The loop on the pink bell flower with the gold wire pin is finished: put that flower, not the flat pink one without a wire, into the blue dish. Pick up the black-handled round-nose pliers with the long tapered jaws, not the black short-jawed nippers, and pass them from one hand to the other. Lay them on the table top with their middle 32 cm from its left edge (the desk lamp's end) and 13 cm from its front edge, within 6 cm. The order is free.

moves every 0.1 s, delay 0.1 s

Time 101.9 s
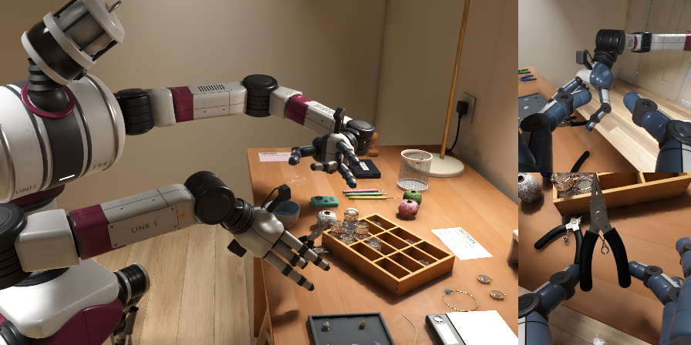C523 R514629453564567538547505412045t500468645i523578645m500530646r477578645e403596404 L522596484440498420420499560033t500529645i523397628m500478646r477399630e500585584

R503495500507495492500 L505503492i500499499
R504495500507495492500 L505502492499501500500r500499499
R503495500506495492500 L505503493i500498498m500497501
R503495500506494492500 L505504493
R504494500507494491500 L505504493500500501500
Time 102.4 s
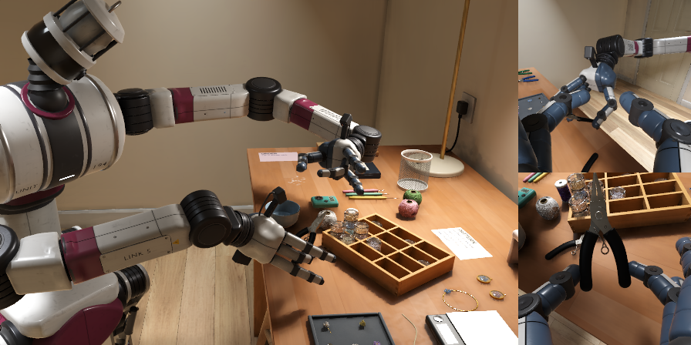C523 R516627453569552551556506417045t500468645i523578645m500530646r477578645e400604403 L525598480439497420420499561030t500525645i523399630m500477646r477397629e502586578

R504495500507495491500 L506504492i500498498
R503495500507495492500 L506504492i500497497
R503494500506495492500e500521510 L505503492499500500500
R503494500506495492500 L505504493
R503495500507495492500 L505504493
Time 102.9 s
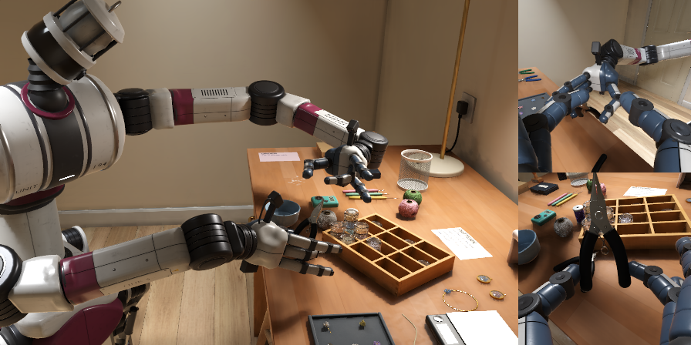C523 R518623453570534563565506424045t500468645i523578645m500530646r477578645e399614406 L528600476439496421421499561031t500525645i523399631m500476647r477397629e504587571

R503494500507495492500 L505503493
R502494502506494492500 L505502492499500500500
R503494501506494491500 L505503492
R503495500507495492500 L505504493
R503494500506496493500 L505503494500500501500
